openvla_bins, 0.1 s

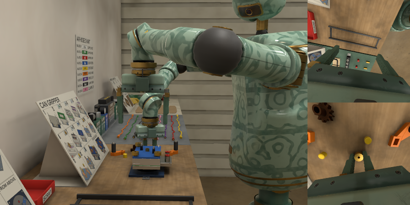R -17 210 1362, -1 99 12, 97 -1 23, 24. L -29 45 903, -1 99 10, 100 2 -4, 108. Base. Camera 384, 0 -99 -12

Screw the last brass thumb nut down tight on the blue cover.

128 125 128 128 126 128 0 128 128 128 128 128 128 250 128 128 128
